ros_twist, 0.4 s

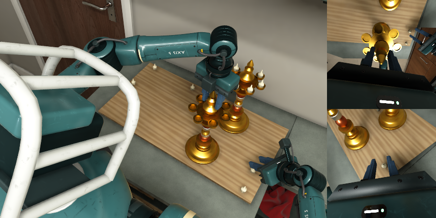R 503 -282 79, 35 62 -71, 87 -49 0, 30. L 490 -94 284, 0 0 -100, -21 -98 0, 37. Base. Camera -52 -268 927, 53 33 -78, 53 -85 0

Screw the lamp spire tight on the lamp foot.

right_twist: {linear: {x: 0.000, y: 0.000, z: 0.000}, angular: {x: 0.00, y: 0.00, z: 0.00}}
right_gripper: {position: 0.030}
left_twist: {linear: {x: 0.000, y: 0.000, z: 0.000}, angular: {x: 0.00, y: 0.00, z: 2.05}}
left_gripper: {position: 0.037}
cmd_vel: {linear: {x: 0.000, y: 0.000}, angular: {z: 0.000}}
